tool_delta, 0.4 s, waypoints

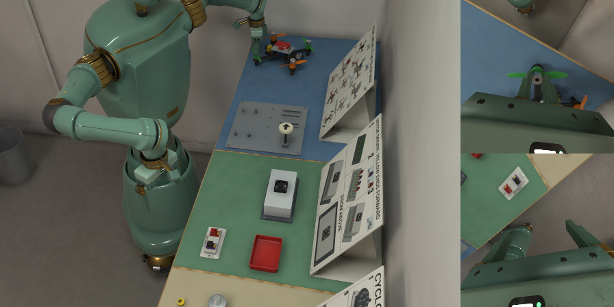R -224 939 857, 0 100 0, -60 0 -80, 110. L 64 1078 1800, 0 100 0, -3 0 100, 21. Base. Camera 2006, -3 68 73, 100 4 0

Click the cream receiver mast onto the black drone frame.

R500500500 L500499500499500500510 B500500500
